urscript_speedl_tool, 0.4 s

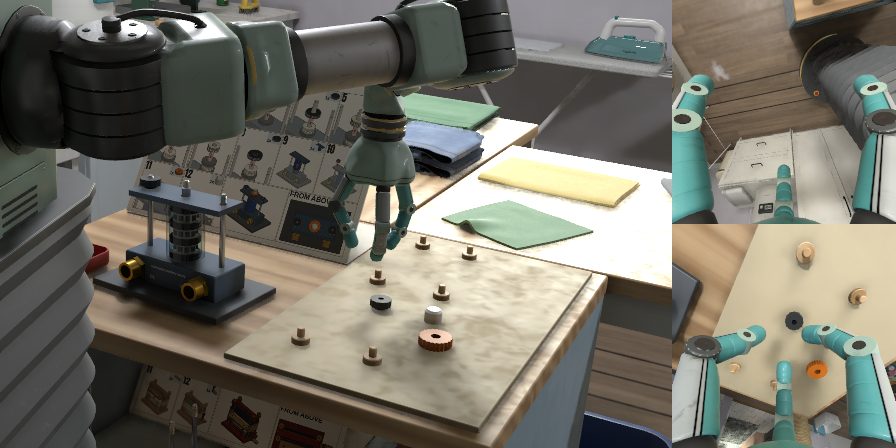R 81 467 1286, 0 100 0, 92 0 -39, 43, tips 0 -30 146, 25 15 146, -26 15 147. L -611 253 1231, 0 100 0, 99 0 -15, 142, tips 0 82 147, 71 -41 147, -71 -41 147. Base. Camera 1429, 2 33 95, 100 -7 0

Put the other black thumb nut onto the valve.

speedl(in_tool([0.002, 0.023, 0.098, 0.01, -0.01, -0.26]), a=5) # right
rq_move(177) # right
set_thumb([0.000, 0.000, 0.000]) # right
set_index([0.000, 0.000, 0.000]) # right
set_middle([0.000, 0.000, 0.000]) # right
speedl(in_tool([0.000, 0.000, 0.000, 0.00, 0.00, 0.00]), a=5) # left
rq_move(0) # left
set_thumb([0.000, 0.000, 0.000]) # left
set_index([0.000, 0.000, 0.000]) # left
set_middle([0.000, 0.000, 0.000]) # left
set_base([0.000, 0.000, 0.000])
